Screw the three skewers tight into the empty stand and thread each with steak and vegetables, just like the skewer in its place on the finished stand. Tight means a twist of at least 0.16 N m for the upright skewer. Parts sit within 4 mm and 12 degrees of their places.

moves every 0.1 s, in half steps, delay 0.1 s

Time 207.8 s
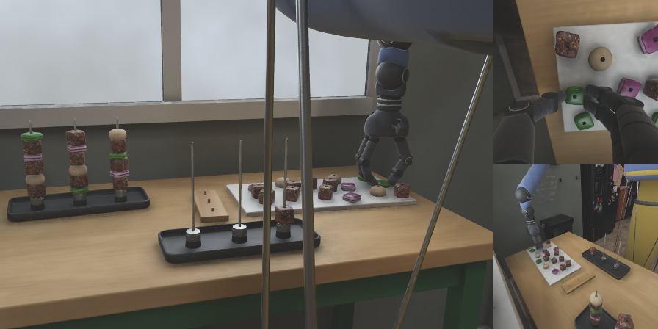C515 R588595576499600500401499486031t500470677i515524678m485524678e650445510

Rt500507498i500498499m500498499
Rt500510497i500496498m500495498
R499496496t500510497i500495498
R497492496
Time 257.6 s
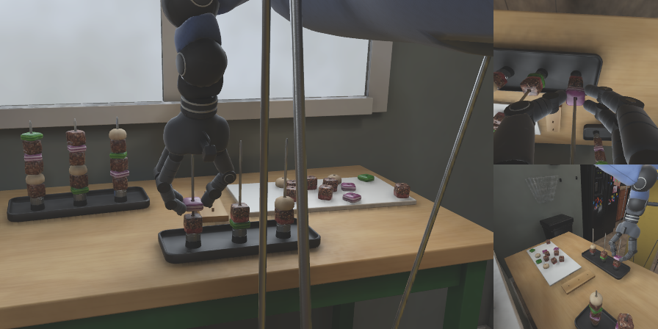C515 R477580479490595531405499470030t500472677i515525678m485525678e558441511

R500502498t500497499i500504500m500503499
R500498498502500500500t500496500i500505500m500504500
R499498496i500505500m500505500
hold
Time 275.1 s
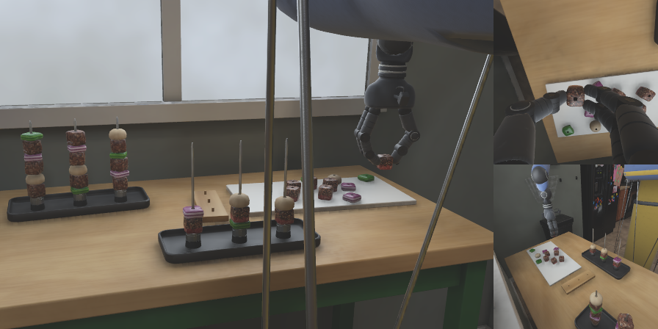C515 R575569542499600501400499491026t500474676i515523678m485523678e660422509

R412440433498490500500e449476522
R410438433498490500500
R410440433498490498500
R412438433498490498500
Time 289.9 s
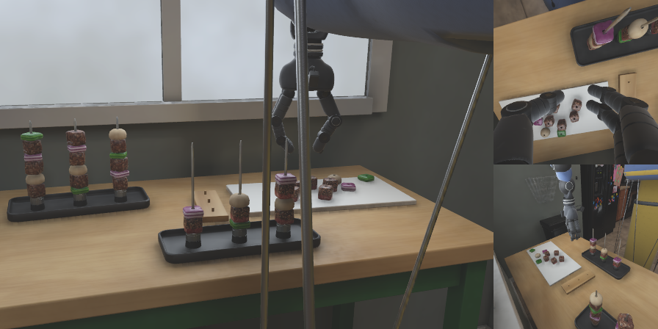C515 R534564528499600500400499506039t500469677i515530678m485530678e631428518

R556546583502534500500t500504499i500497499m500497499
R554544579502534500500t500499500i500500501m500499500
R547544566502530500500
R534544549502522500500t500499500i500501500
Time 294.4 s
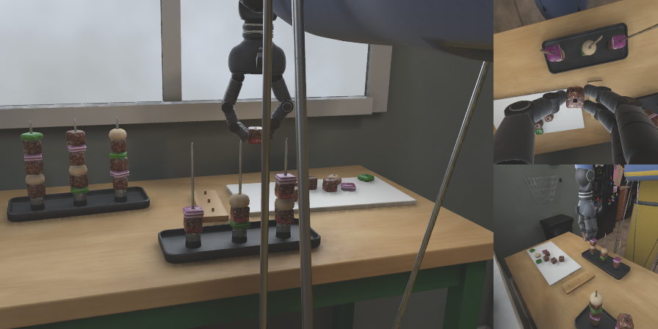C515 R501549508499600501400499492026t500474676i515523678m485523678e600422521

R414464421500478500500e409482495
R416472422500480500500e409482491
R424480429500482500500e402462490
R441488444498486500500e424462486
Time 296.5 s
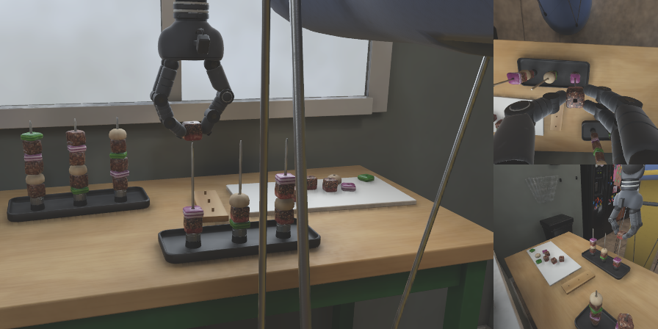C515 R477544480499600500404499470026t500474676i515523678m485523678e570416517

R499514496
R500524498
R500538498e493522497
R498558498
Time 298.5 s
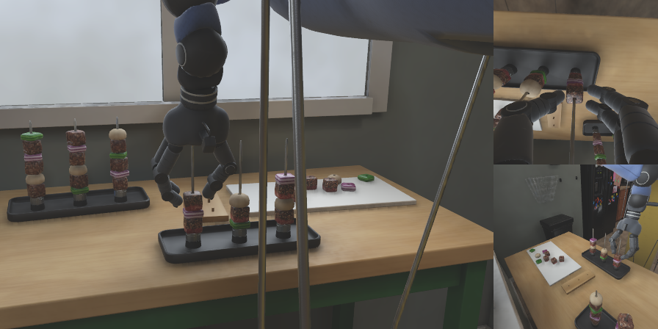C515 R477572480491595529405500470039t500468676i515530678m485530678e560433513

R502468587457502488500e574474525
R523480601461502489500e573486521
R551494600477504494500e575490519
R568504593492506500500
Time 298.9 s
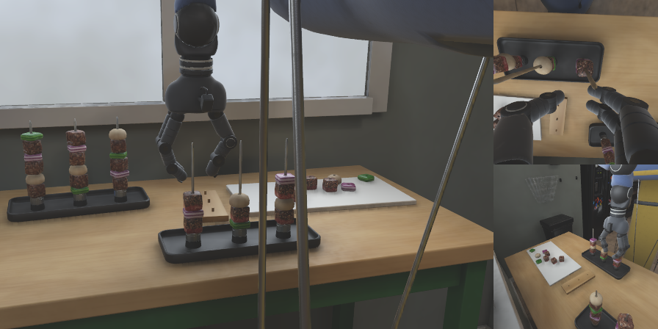C515 R480566499499600502404499471039t500468676i515530678m485530678e575427518

R575510588500506500500
R573510586500506500500
R572510588500508500500t500503500i500498500m500498500e564500506
R574512592502508500500t500499500i500501500m500501500e558498505
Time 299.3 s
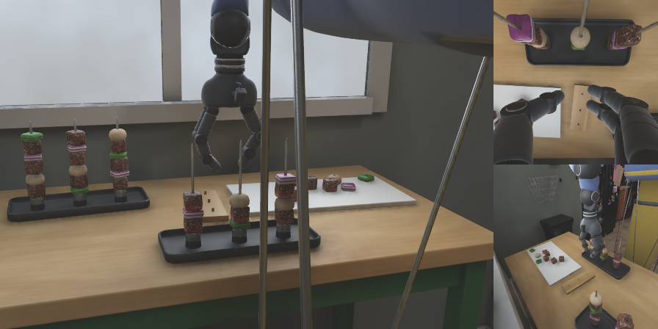C515 R496569518499600500403499476039t500468676i515530678m485530678e592427520

R576514592502506500500t500503500i500498500m500498500e558500503
R578516589502506500500t500499500i500501500m500501500e557506501
R576512590502506500500t500503500i500498500m500498500e551508501
R575514586500506500500t500499500i500499500m500499500e543512500
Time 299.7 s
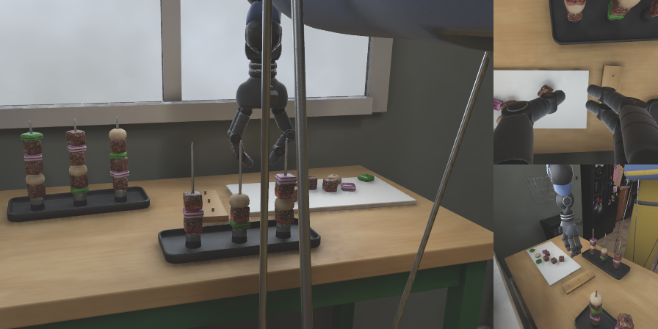C515 R513573539499600500402499481037t500470676i515529678m485530678e604427521

R573514584500506500500e536512499
R563516574502506500500t500499500e528510497
R541526547
R521530523
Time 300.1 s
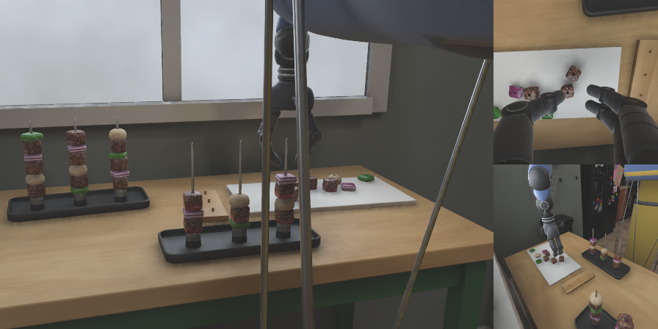C515 R528577557499600500401499485036t500469676i515528678m485529678e611429520

R509526504
R502516500
R499508496
R499504496
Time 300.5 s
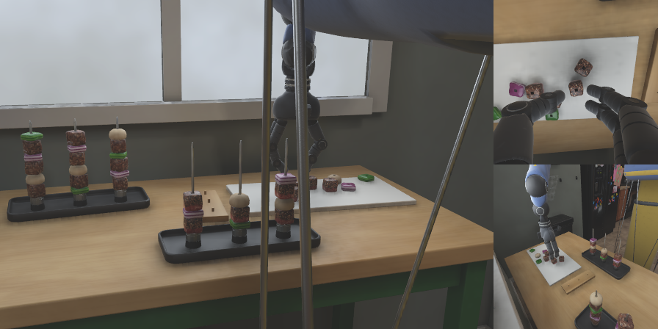C515 R530583559499600500401500485036t500469676i515528678m485529678e611432520

hold
hold
hold
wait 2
R497496496
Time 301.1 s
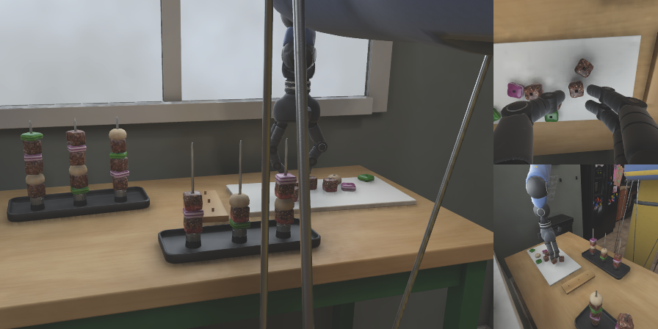C515 R530583559499600501401499485036t500469676i515528678m485529678e610433520

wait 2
R500496498
hold
R500496498500496500500
R497500496500476500500
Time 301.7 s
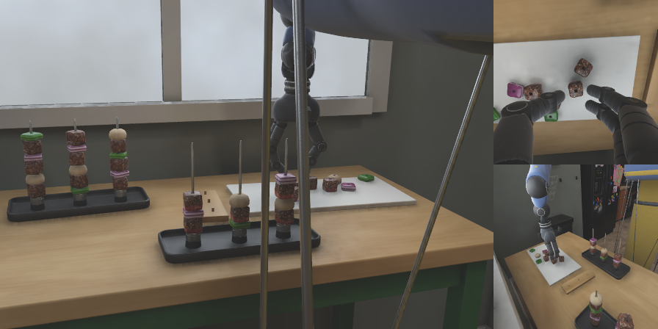C515 R530583559499600500401499485036t500469676i515528678m485529678e610433520

R495504495500458500500e476494502
R495510493500468500500
R497516494
R500524498
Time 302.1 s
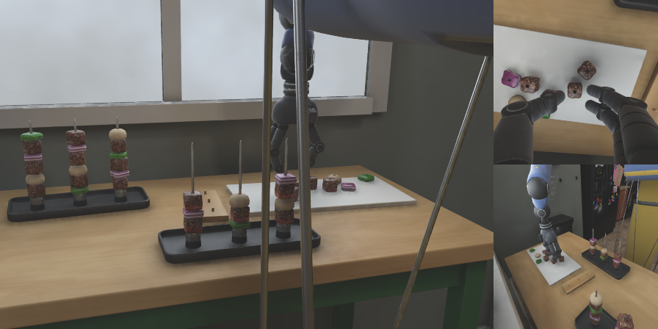C515 R529585558499600500407499464036t500469676i515528678m485529678e607432520

R502530500
R500526498
R497516496
R499508496
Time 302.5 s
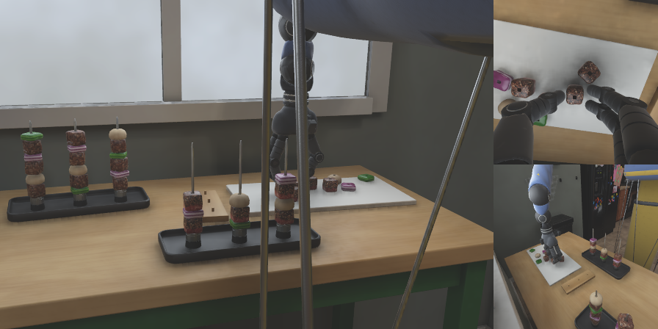C515 R529592558499600500407499464036t500469676i515528678m485529678e606436520

Rt500504500i500497500m500496500
R499500496i500496500
Rt500504500m500496500
Rt500504500i500496500m500496500
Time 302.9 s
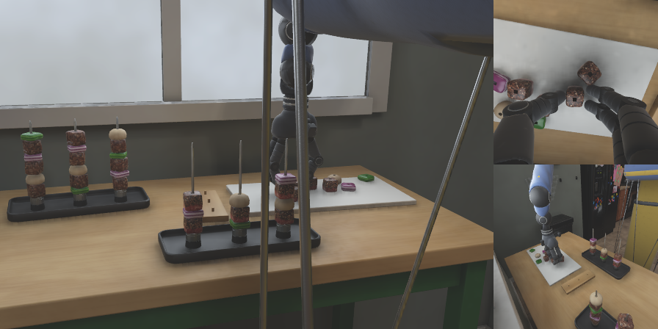C515 R529593558499600500407499464030t500473676i515526678m485526678e606437520

R500498498t500504500i500496500m500496500
Rt500500501i500501500m500500501
Rt500503499i500499499m500498499
Rt500506498i500496499m500496499
R498496498t500508497i500494499m500494498
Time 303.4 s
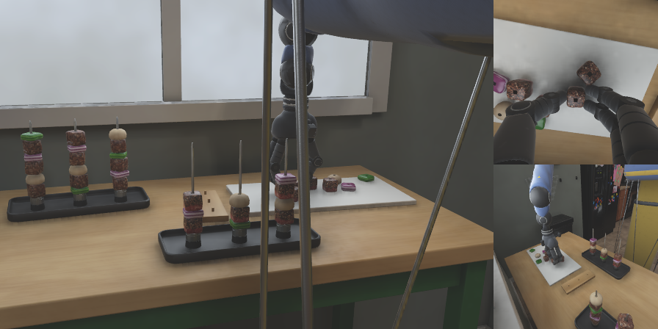C515 R529593558499600500407499464027t500474677i515525678m485524678e606437520

R497490496
R497476496i500494499m500493498
R497462494t500507498i500494498e504478501
R492444481e505468505
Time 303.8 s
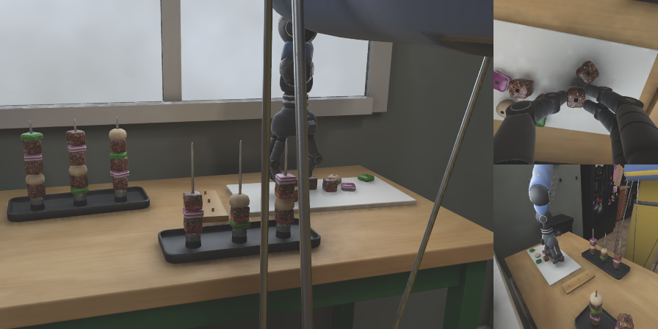C515 R529589558499600500407499464026t500475676i515524678m485524678e607434520

R485430462m500494498e513458504
R472430438500502500500e507464503
R459434420e498468502
R452442407500502498500e486478503
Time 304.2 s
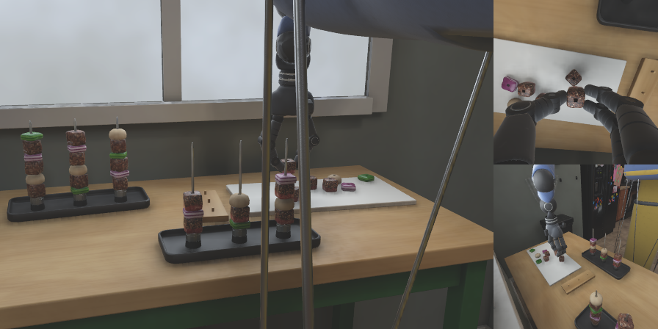C515 R523575546499600501406499465026t500475676i515524678m485524678e609425521

R452442407e482478501
R452442409498502498500e478478502
R453444411498504500500e476478500
R454446409e472482501
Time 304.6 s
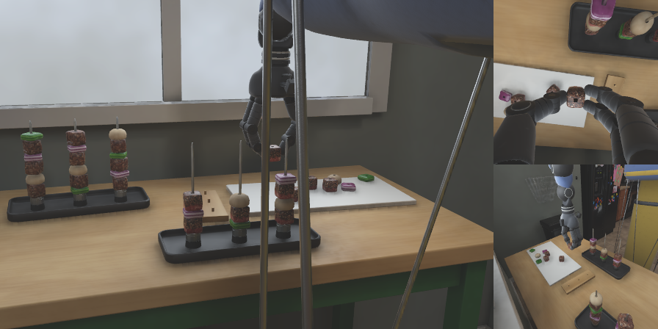C515 R513563526499600501406499467026t500475676i515524678m485523678e606419521

R452440409498502500500e468478502
R458448404498502498500e464482501
R458442408
R460448418498502498500
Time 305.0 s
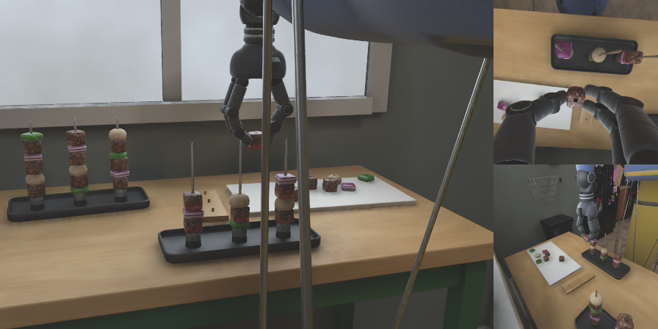C515 R504551506499600501405499468026t500475676i515524678m485523678e598413521

R466458429
R472466448500502500500
R481478463
R487486474
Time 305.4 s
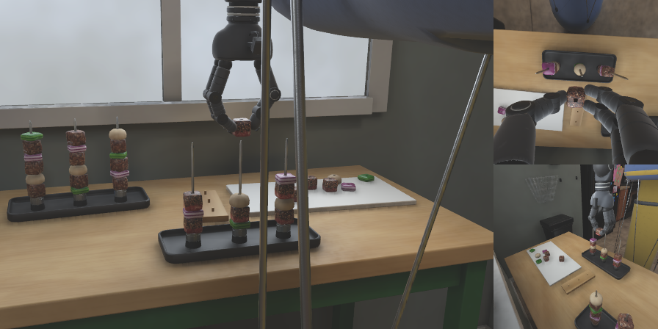C515 R498544495499600501405499470026t500475676i515524678m485523678e592411521

R493490483
R496492489
R497494493
hold
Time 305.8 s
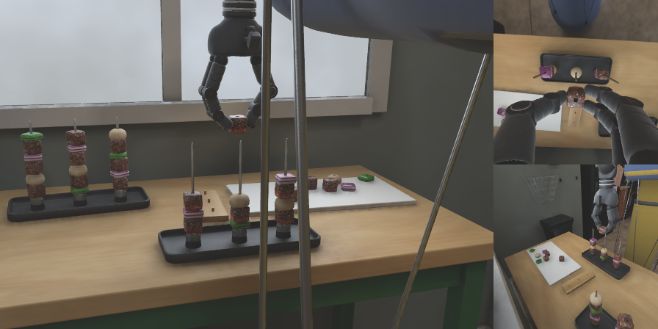C515 R497542492499600501405499470026t500475676i515524678m485523678e590411521

R499498496
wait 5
R499498496
hold
hold
R500498498
hold
R501498496
R504500487e500498500
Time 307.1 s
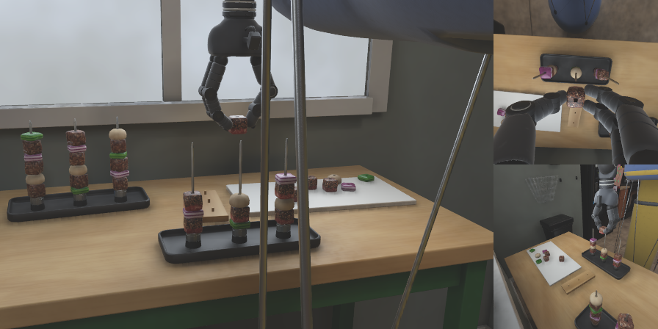C515 R497543492499600501405499470026t500475676i515524678m485523678e591411521

R504502479
R503502475
R505504475
R503504483
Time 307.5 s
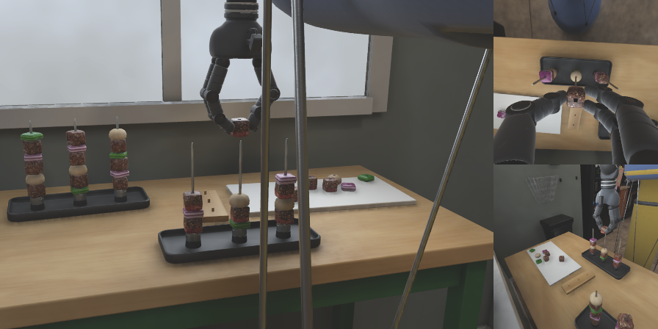C515 R498544488499600501405499470026t500475676i515524678m485523678e590411521

R500506492
R499508496
R500512498
R500522498
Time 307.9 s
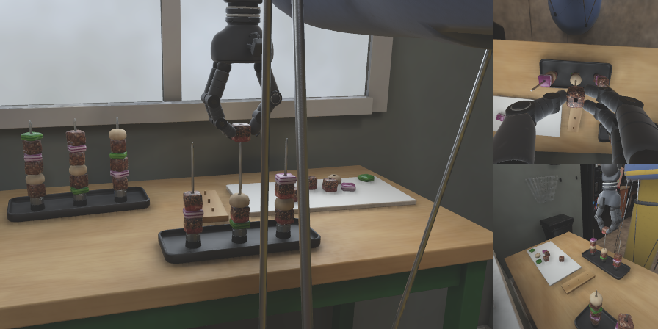C515 R499546487499600501405499470026t500475676i515524678m485523678e590413521

R500534498
R497556496e494540499
R498574498e489548498
R500578498
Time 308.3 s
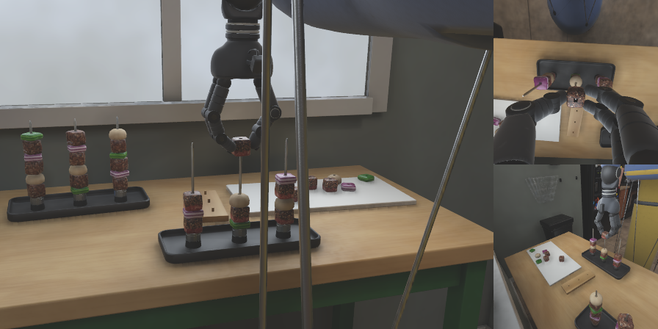C515 R499556487499600500405499470026t500475676i515524678m485523678e588421520

R500568498t500505499i500496499m500496499
R502550498t500502500i500499500m500498500
R501530496t500499500i500501500m500501500
Rt500498500i500502500m500502500
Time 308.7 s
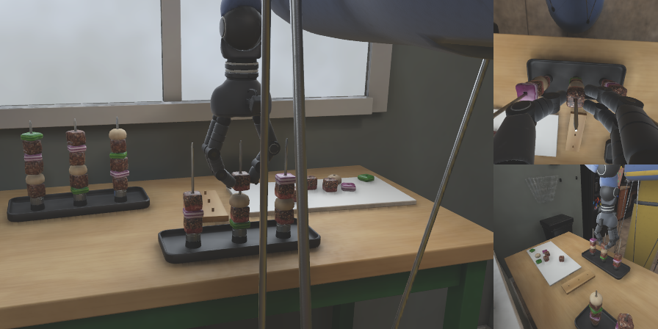C515 R499570487499600500405500470027t500474677i515524678m485524678e587430519

R499500496t500497500i500503500m500504500
R498498498t500496500i500505500m500505500
Rt500496500m500505500
hold
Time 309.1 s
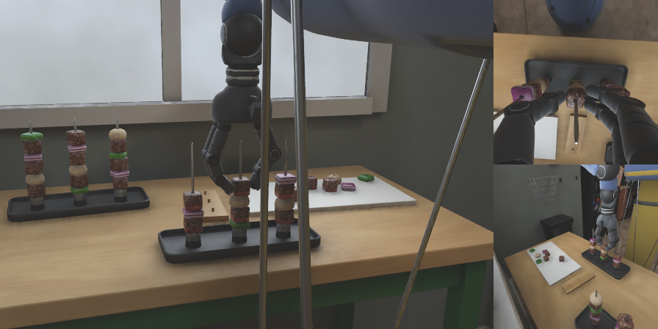C515 R499571487499600501405499470035t500470677i515528678m485528678e587430519

hold
R497484507
R493468520e505472503
R489448537
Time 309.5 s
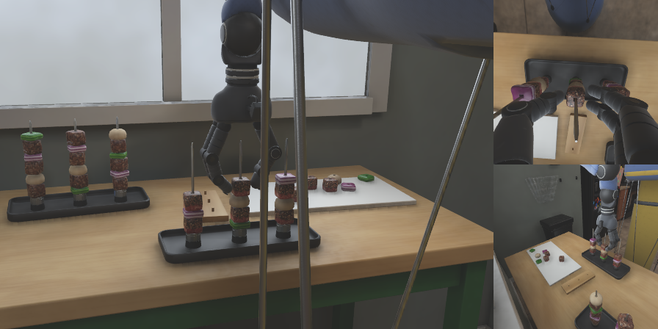C515 R498569489499600501405499470039t500468677i515530678m485530678e587427520

R492440552500494500500
R521462571500476500500
R556496583500458498500e558472505
R572512588500450500500m500499500e564478504
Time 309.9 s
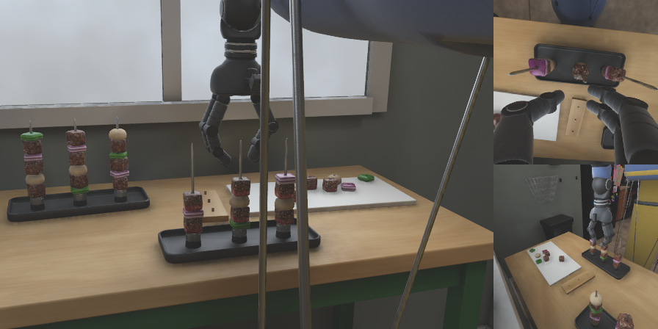C515 R501561502499600500409499458039t500468677i515530678m485531678e595419521

R574516590500448500500
R577518587500446500500
R575516586502446500500t500501500
R579520583502446500500i500499500e571524497
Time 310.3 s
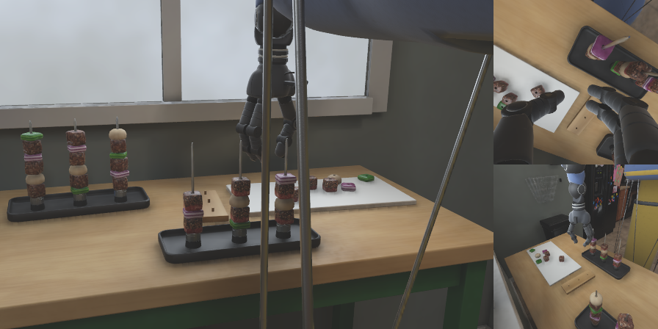C515 R518565522499600499433499426039t500468677i515530678m485530678e609415521

R579522585502446500500e572532495
R581526586500446500500e564526492
R573522588502446500500t500501500m500499500e551526492
R573524586502446500500
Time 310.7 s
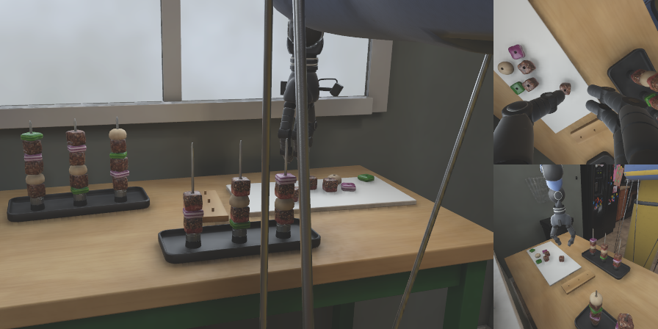C515 R535570542499600499469498405038t500469677i515529678m485530678e623421520

R571520584502448500500
R563516578502454500500
R555522563502460500500e517524495
R534528538502474500500e509542496
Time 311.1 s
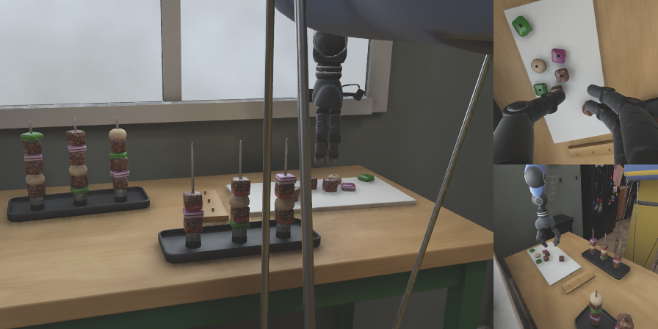C515 R551576560499600498506498400036t500470677i515529678m485529678e628423519

R515532517502488500500e494538499
R501524506e486524501
R498514500
R497508496
